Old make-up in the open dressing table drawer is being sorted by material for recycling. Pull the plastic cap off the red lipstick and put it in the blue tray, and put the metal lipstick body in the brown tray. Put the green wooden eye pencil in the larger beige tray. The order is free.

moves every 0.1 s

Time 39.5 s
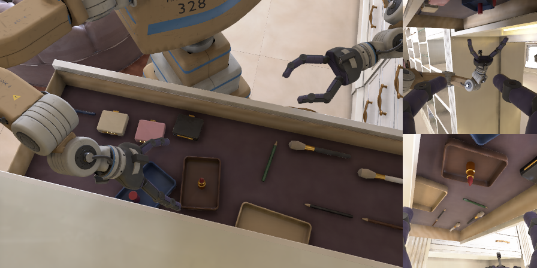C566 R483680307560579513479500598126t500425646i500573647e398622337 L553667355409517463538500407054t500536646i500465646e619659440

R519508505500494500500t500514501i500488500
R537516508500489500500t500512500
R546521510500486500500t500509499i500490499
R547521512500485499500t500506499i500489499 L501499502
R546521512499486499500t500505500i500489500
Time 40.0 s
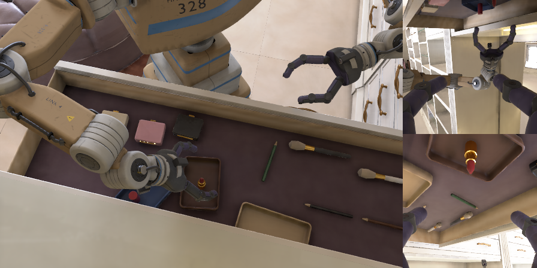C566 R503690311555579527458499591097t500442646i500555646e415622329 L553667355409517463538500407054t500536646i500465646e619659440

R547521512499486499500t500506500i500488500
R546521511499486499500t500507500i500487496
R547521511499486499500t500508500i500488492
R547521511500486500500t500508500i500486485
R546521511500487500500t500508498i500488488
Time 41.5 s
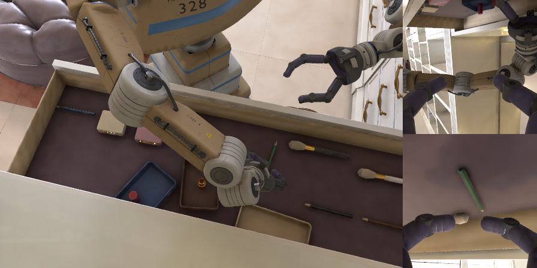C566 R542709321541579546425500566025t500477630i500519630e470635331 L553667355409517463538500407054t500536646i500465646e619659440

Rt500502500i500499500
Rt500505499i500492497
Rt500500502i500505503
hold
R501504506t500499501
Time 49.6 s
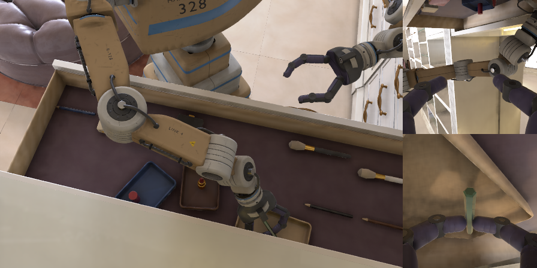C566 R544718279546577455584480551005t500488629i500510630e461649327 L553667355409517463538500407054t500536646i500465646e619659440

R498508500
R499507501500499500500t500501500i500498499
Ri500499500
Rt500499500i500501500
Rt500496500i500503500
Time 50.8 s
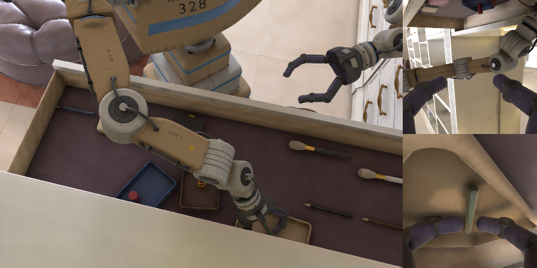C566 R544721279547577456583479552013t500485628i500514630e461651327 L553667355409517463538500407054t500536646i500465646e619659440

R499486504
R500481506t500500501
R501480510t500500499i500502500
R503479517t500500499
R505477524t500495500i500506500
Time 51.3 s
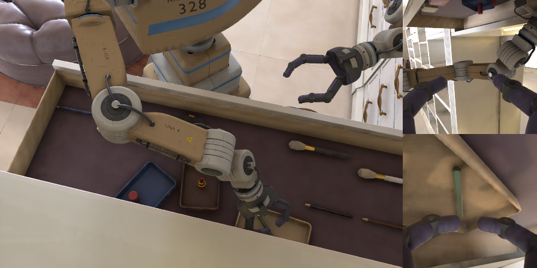C566 R545713283547577456583479552017t500483629i500516630e459647326 L553667355409517463538500407054t500536646i500465646e619659440

R506476530i500506500e505486501
R507473533t500495500i500506500e508483502
R508471536t500492500i500509500
R507473535
R505481523
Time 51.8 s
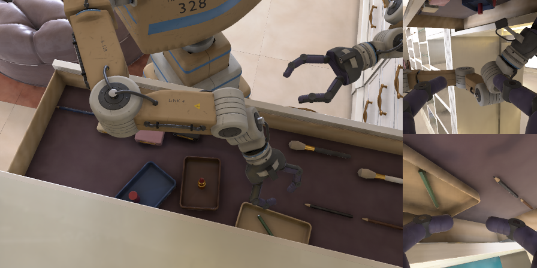C566 R549699300547576456583479552037t500473630i500526630e462639327 L553667355409517463538500407054t500536646i500465646e619659440

hold
hold
hold
hold
R499498501
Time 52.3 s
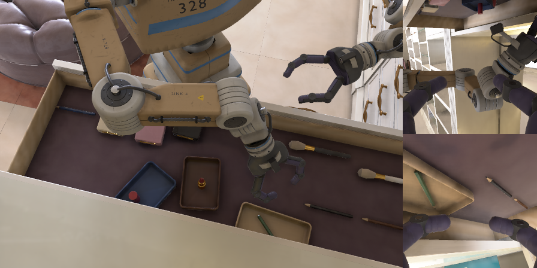C566 R549698302547577456583479552040t500471630i500528630e463638327 L553667355409517463538500407054t500536646i500465646e619659440

hold
hold
hold
hold
hold
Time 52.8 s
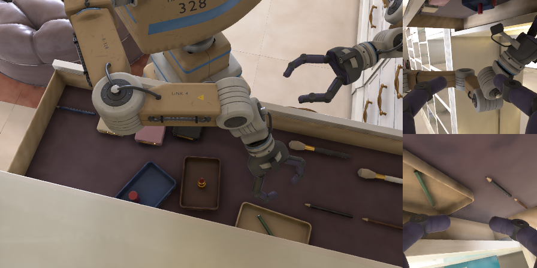C566 R549698302547577457583479552040t500471630i500528630e463638327 L553667355409517463538500407054t500536646i500465646e619659440

done
